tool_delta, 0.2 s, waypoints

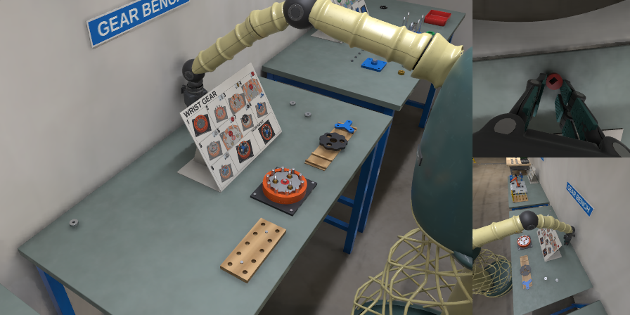R -161 999 1487, 1 100 0, 83 0 56, 27. Base. Camera 1019, 0 62 78, 100 1 0

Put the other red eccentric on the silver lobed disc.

R500500500500500500494 B500500500
